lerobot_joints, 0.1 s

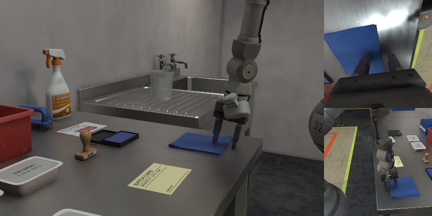R joints 12 49 -6 125 -14 -2 -49, 411 -137 17, 12 -11 -99, -73 66 -16, 49. Torso joints 270. Camera 904 722 340, -31 -92 -22, -95 32 1
{"j1.pos": 12.0, "j2.pos": 48.9, "j3.pos": -6.2, "j4.pos": 125.2, "j5.pos": -14.1, "j6.pos": -2.2, "j7.pos": -49.5, "grip.pos": 52, "t1.pos": 269.9}

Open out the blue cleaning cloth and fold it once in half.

{"j1.pos": 15.1, "j2.pos": 49.1, "j3.pos": -3.4, "j4.pos": 123.3, "j5.pos": -15.0, "j6.pos": 1.8, "j7.pos": -50.1, "grip.pos": 52, "t1.pos": 269.8}
